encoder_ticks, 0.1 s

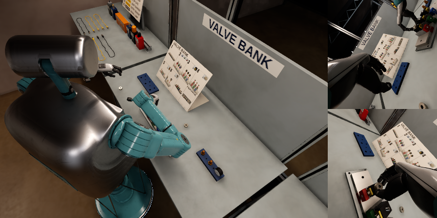R joints 35 22 -61 119 5 -97 64, 404 -61 108, 1 0 -100, 100 0 1, 21, tips 14 29 124, 24 64 125, 7 65 125. L joints 6 48 -7 111 80 -42 -53, 480 258 173, 50 -19 -84, -45 78 -44, 35, tips 15 -22 124, 24 -71 125, 7 -72 126. Torso joints 410. Base. Camera -153 -455 977, 53 30 -79, 50 -87 0
2448,2293,1349,3405,2108,939,2780,21,14,29,124,24,64,125,7,65,125,2118,2594,1970,3315,2959,1572,1445,35,15,-22,124,24,-71,125,7,-72,126,410,0,0,2048

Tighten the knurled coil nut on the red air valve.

2449,2292,1348,3404,2110,937,2777,26,14,26,124,24,68,125,7,69,125,2118,2593,1970,3314,2959,1572,1444,35,15,-22,124,24,-71,125,7,-72,126,410,0,0,2048
